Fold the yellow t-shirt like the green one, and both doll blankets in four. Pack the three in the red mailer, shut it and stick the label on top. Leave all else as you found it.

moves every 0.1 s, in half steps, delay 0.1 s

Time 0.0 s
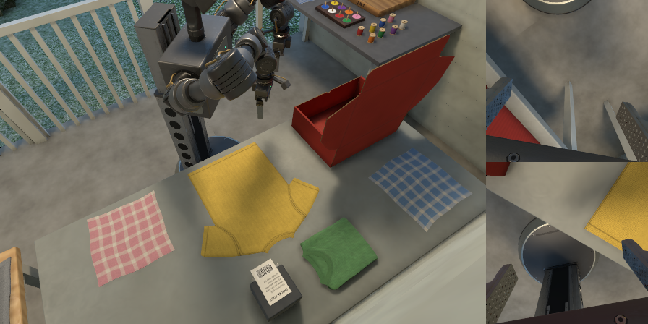C555 R507703453500600500473500404110e483618397 L526701522501600500528500596110e537620583

hold
B500500497
B500500488
B500500476
B500500464
R497500497 L499500496 B500500453
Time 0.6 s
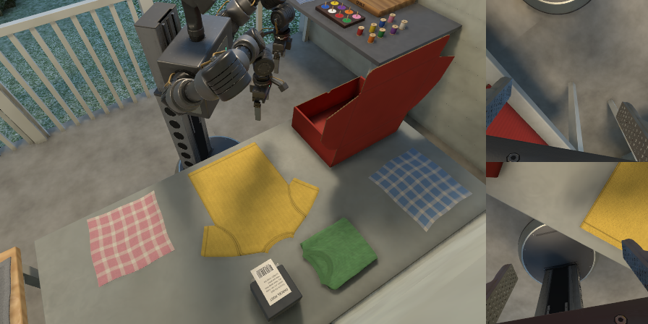C555 R504703450500600500468500405110e479618395 L527701517501600500532500595110e539620579

B500500443
B500500435
B500500429
B500500423
B500500421
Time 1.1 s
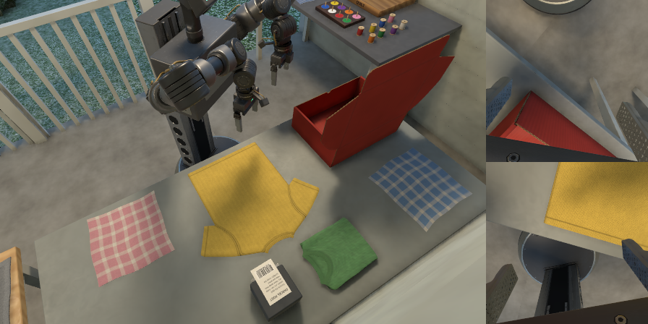C555 R488703435500600500448500415110e453618387 L525701495501600500553500585110e551620554

R498500499 L498498499 B500500420
B500500419
B500500424
L500500500 B500500429
B500500434
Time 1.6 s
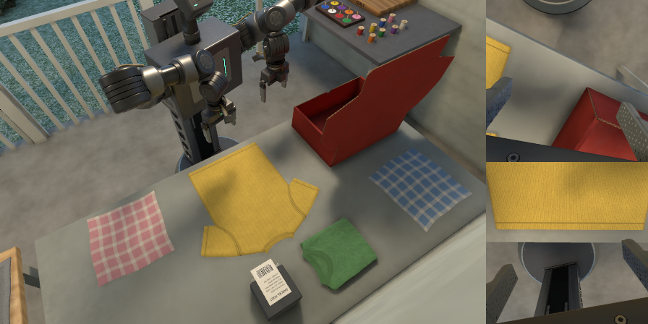C555 R463703421500600500426500433110e416618386 L516701468501600500574499567110e558620518

B500500441
L500500502 B500500452
R502500501 B500500462
B500500474
B500500486
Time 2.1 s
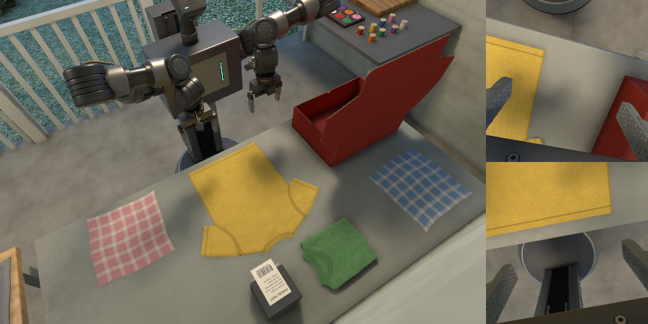C555 R446703417500600500415500448110e391618391 L507701453501600500585499552110e557620492

L502500501
R502498500
hold
hold
hold
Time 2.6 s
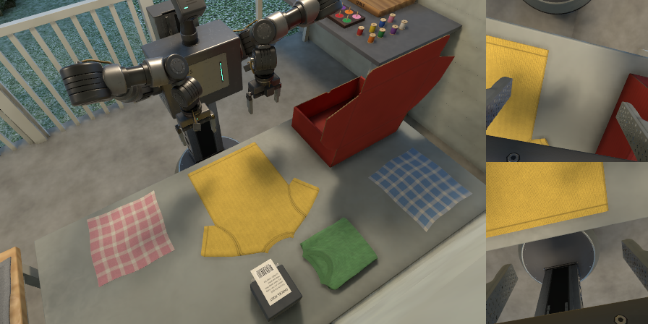C555 R445703417500600500414500449110e388618392 L506701452501600500586500551110e556620489

hold
R500492500e500492500 L500492500e500492500
R500480500e500480500 L500480500e500480500
R500464500e500466500 L500464500e500466500
R500452500e498456500 L500452500e500456502
R500442500e497448505 L500442500e497448505
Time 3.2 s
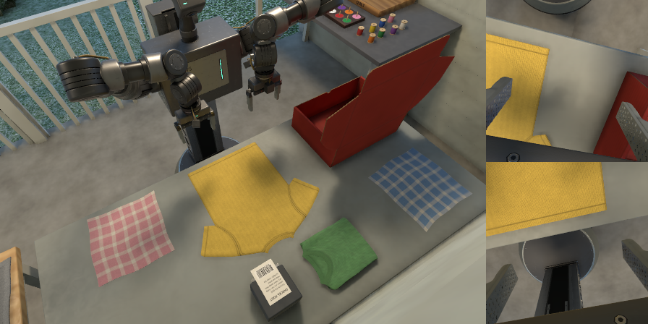C555 R445698416500600500414500449110e388615392 L506696452501600500586500551110e556616489

R500446502e497450503 L500446500e499450504
R499454502e500456500 L499454502e500454500
R500456500e500456500 L500456502e500456500
R500458498e500456500 L500458500e500456500
R500458500e500456500 L500458500e500456498
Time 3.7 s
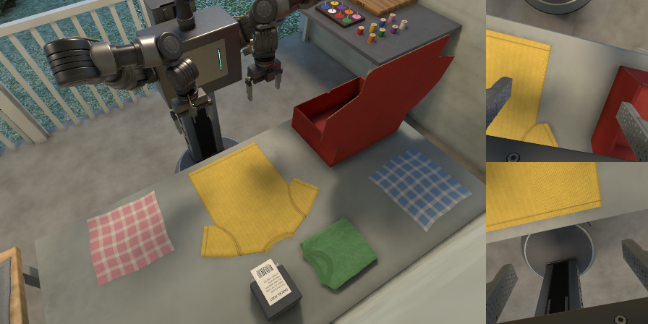C555 R445685417500600500414500449110e388603393 L506684453501600500586499551110e556604490

R500456502e500456500 L498456500e500456498
R500454500e500456500 L500454500e500456500
R500456500e500458500 L500456500e500458500
R500458500e500458498 L500458500e500458500
R500462500e501458498 L500462500e501458498
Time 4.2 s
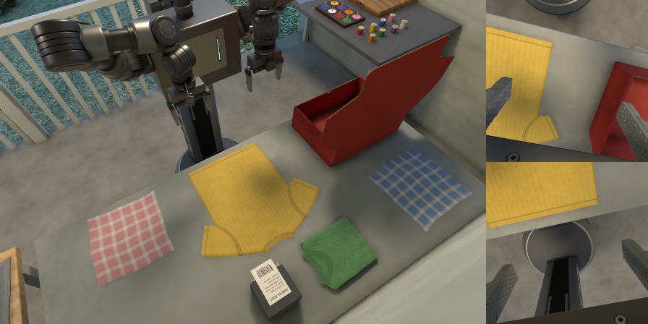C555 R445674417500600500414500449110e388592393 L506673452501600500586500551110e556593490

R500470500e505462495 L500470500e503462493
R500482500e505476495 L500482500e503476493
hold
hold
hold
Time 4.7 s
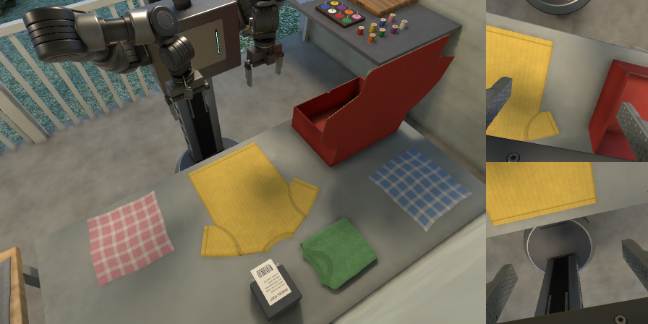C555 R445669417500600500414500449110e389585392 L506668452501600500586499551110e556586489

hold
hold
B500500499
B500500494
B500500486
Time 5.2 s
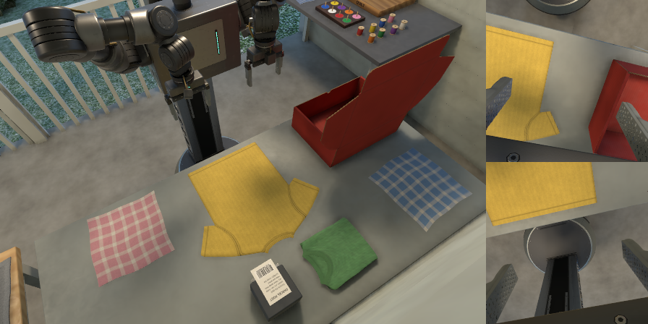C555 R445669417500600500414500449110e388585392 L506668452501600500586500551110e556586489

B500500476
R496500499 B500500466
B500500457
L498500499 B500500448
B500500441
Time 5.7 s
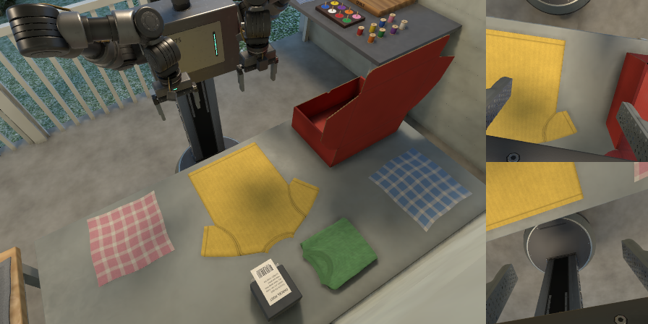C555 R434669415500600500409500460110e377585396 L499668444501600499591500540110e553586477

B500500435
L498498500 B500500430
B500500425
B500500420
L498500500 B500500417
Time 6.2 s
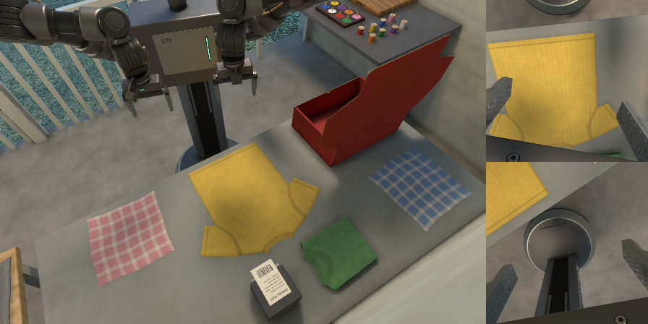C555 R409669417500600500401500484110e350585413 L479668429501600499599500516110e541586448

B500500417
R499498502 B500500416
B500500416
B500500418
B500500421
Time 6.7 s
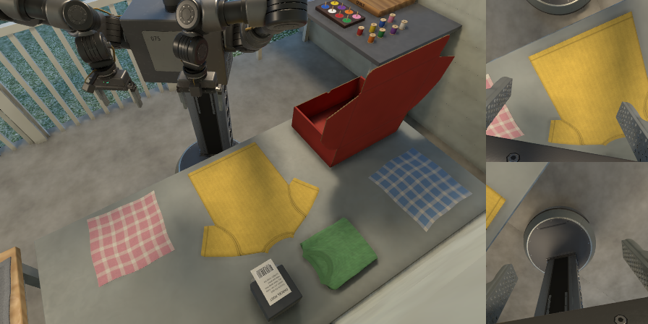C555 R381669428500600500401500514110e324585441 L452668418500600499599500486110e517586418

B500500425
B500500432
R502500500 B500500438
B500500446
B500500453
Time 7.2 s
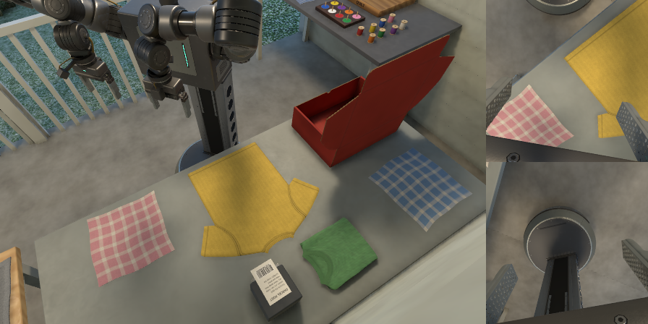C555 R362669443500600500408500539110e309585472 L427668415500600499592499461110e489586398

L502500500 B500500462
L504500499 B500500470
R502500500 B500500480
B500500489
R503500497 B503500497
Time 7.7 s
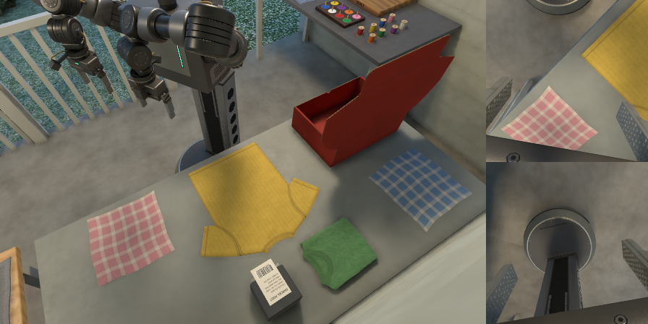C555 R354669452500600500413500549110e305585488 L416668416500600499587499451110e473586391

B511500501
B522500501
B533500501
B543500500
L497502495 B553500500
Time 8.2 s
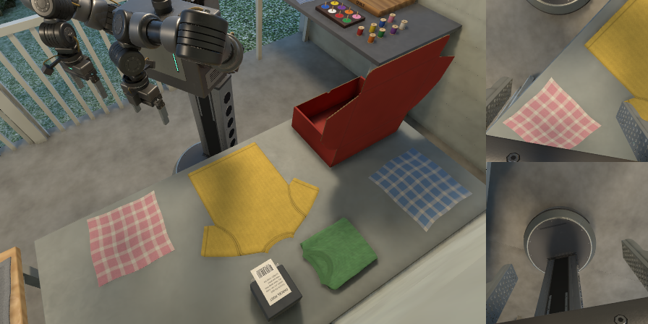C555 R350669443500600499413500549110e301585481 L411667408500600499587500451110e469586384

B559500500
B564500501
B567500500
B569500500
B568500500
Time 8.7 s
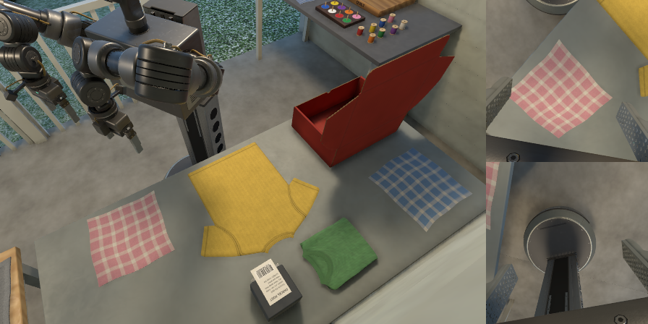C555 R333669414500600500413500549110e285585454 L395668379500600499587500451110e453586357

B566500500
B561500500
B555500500
B547500500
B538500500
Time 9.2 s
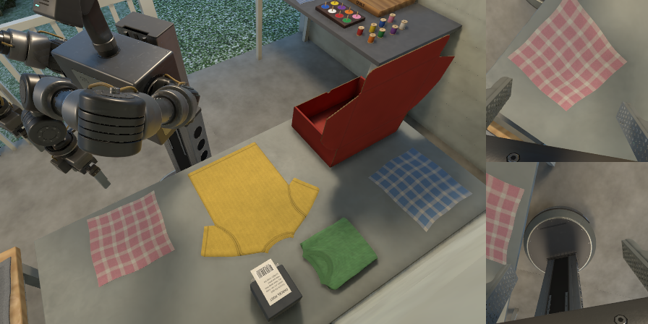C555 R317669385500600500413500549110e269585425 L379668350500600499587500451110e437586328

B527500500
B516500500
R504496507 B506500501
B500500504
B499500509
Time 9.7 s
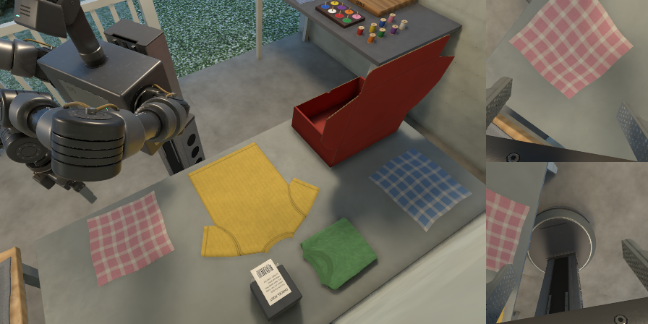C555 R312669376500600500413500549110e263585413 L374668341500600499587500451110e431586317

B500500516
B500500522
B500500527
L502500500 B500500532
B500500537
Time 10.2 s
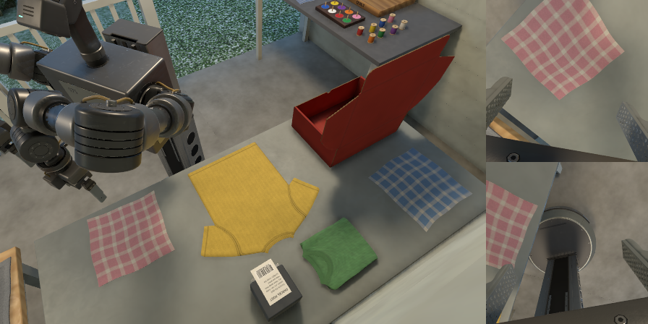C555 R317669371500600500410500543110e264585406 L381668341500600499590499457110e438586320

R502500501 B499500543
L502500500 B500500548
R501500498 L502500500 B500500553
B500500557
B500500562
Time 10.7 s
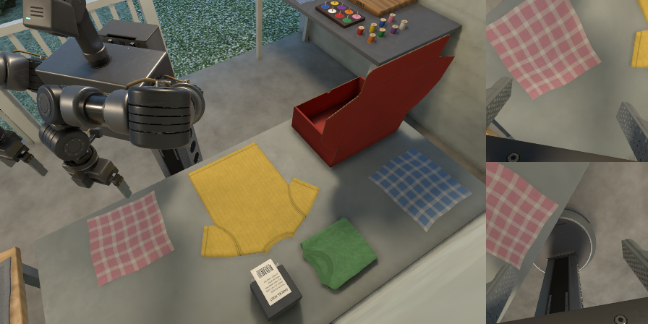C555 R330669360500600500404500527110e271585387 L398668342500600499596499473110e457586330

B500500565
B500500570
B500500572
L502500500 B500500577
R502500500 B500500578
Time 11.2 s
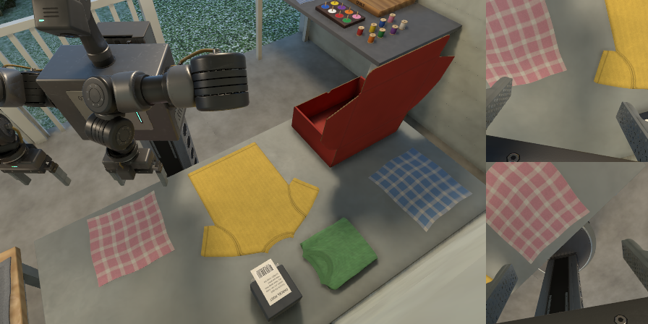C555 R351669348500600500400500502110e287585360 L422668347500600499600500498110e481586350

B500500582
B500500584
B500500586
B500500588
B500500587
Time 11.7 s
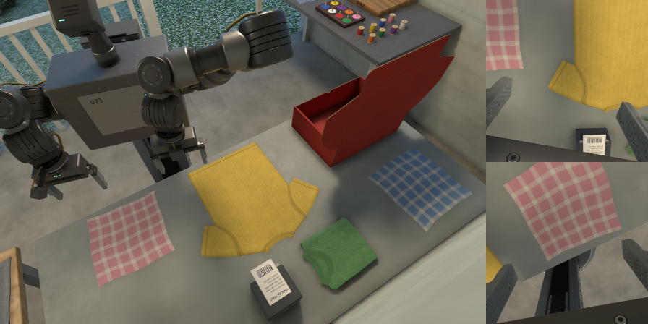C555 R380669341500600500404500472110e315585333 L448668362501600499596500528110e503586382

B500500589
B500500589
B500500590
B500500589
B500500588
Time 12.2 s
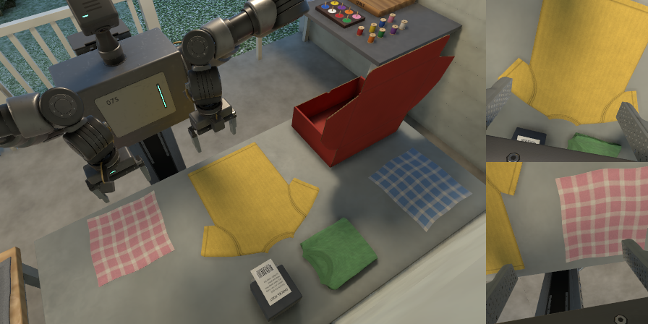C555 R411669344500600500418500442110e352585316 L469668385501600500582500557110e515586421

B500500587
B500500585
B500500583
B500500581
B500500578
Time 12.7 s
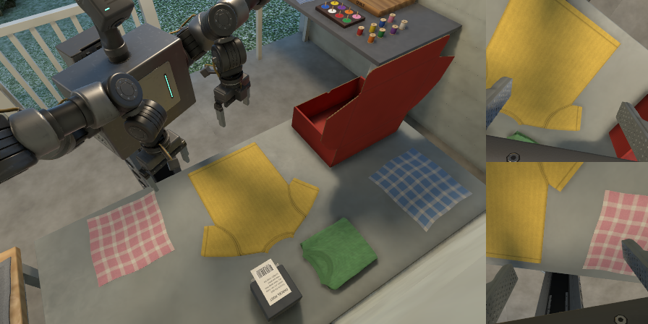C555 R439669356500600500440500420110e392585311 L481668412501600500560500580110e514586462

B500500577
B500500572
B500500568
B500500564
B500500561
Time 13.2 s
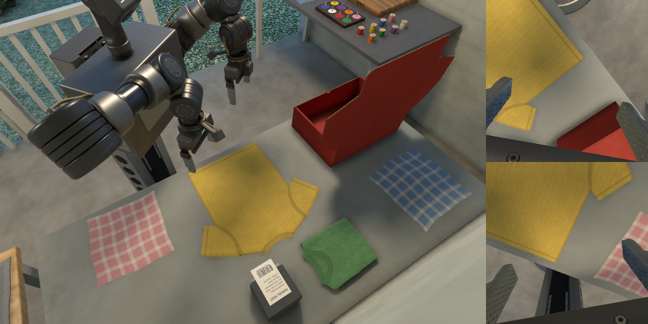C555 R459669372500600500463500407110e426585317 L485668438501600500537500593110e503586495

B500500556
B500500551
R498500499 B500500546
B500500542
B500500536
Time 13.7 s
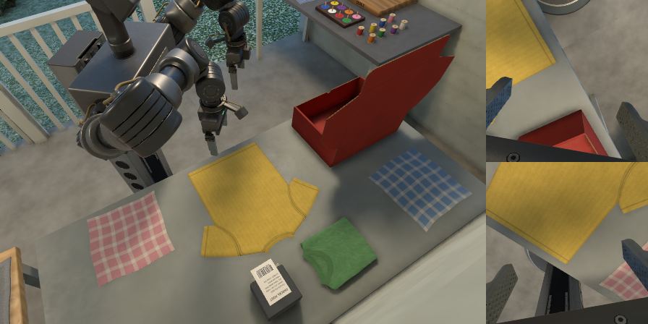C555 R470669387500600500482500402110e450585327 L483668457501600500518500598110e489586517

L500500498 B500500531
B500500525
B500500520
B500500514
R500500498 L500498498 B500500509
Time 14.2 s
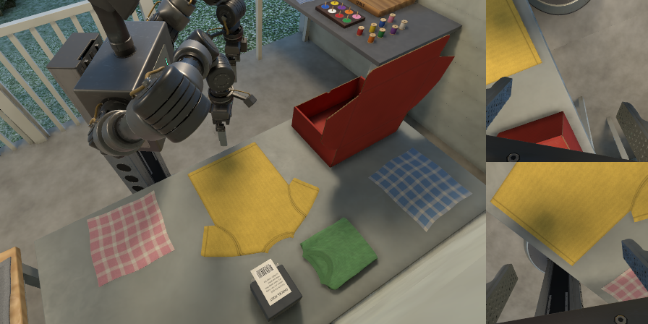C555 R475669395500600500492500400110e461585334 L481668466501600500508500600110e480586528

hold
hold
hold
R509506496500504500500 L501508498500492500500
R522514491500508500493 L503516493500484500493
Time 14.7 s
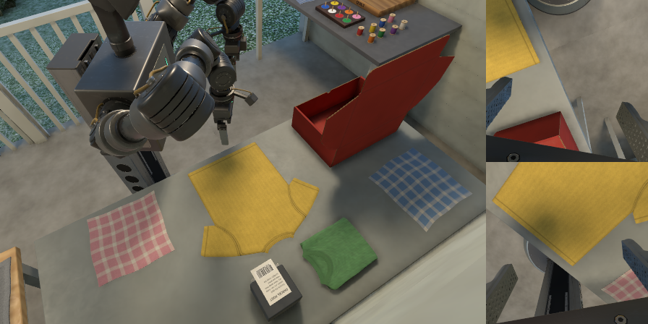C555 R475669396500600500493500400110e463585335 L480667467501600500507500600110e478586529

R537526483500514500500 L506528490500474500500
R546534477500518500487 L509534486500468500487
R551538474500520500500 L509538484500464500500
R552536476500522500496 L509538484500462500496
R552536476500522500500 L507538486500462500500
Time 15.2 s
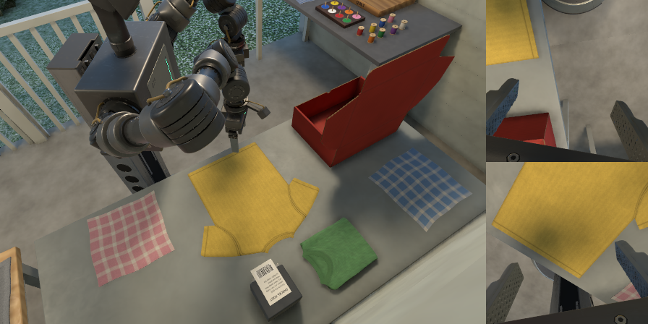C555 R485677391500600500479500402093e467590333 L482675464501600501482500598093e483590525

R552536476500520498495e512518497 L507538486500462500494
R552536476500520498500e510516500 L507538486500462500500
R554534477500520498495e515520501 L507538486500462500495
R552534478500522500500e518528498 L507538486500464500500
R552536476500522500495 L509538484498464500496
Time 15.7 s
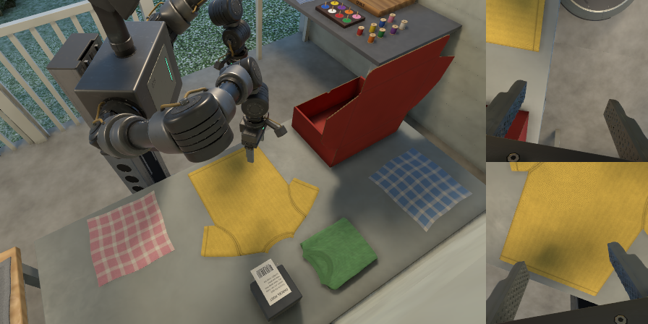C555 R498685385500600500462500408083e471597332 L484685460500600501451499587082e489596519

R552536476500520500500 L509540484498464500500
R552536476500520498495 L507538484500462500494
R552536476500520498500 L507538486500462500500e515522476
R550534476500520498497 L507536486500464500500
R541530480500518500500 L507530488500470500500
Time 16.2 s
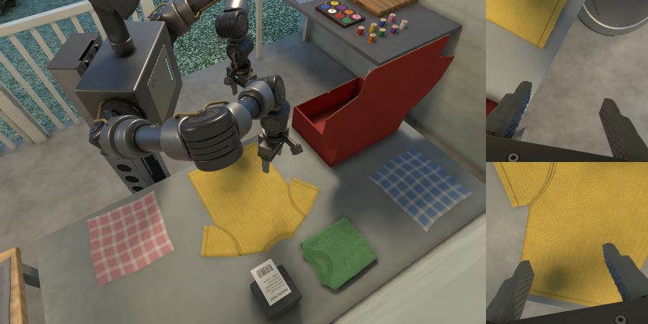C555 R511695379500600500445500416070e476604332 L486694456500600500426500567072e494603514

R530522487500512500500 L504522493500478500500
R517512494500506498500 L503512495
R506502499500502498500 L500504498500496498503
hold
L498500500500500500500
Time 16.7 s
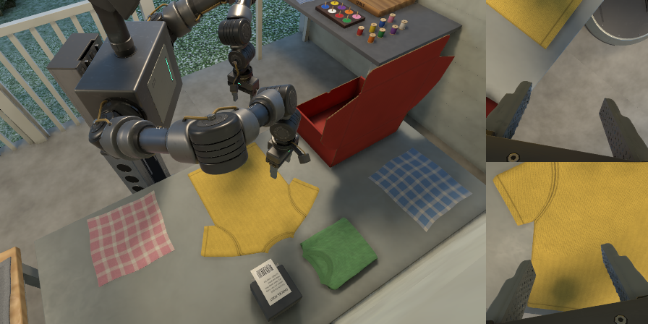C555 R517699377500600500439500421070e478609333 L487698455500600500417500556075e496607511

L500500500500500500495
hold
R500500500
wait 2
R506510501500502500503 L501508498500494500500
R515522503500506500496 L503520493500486500496
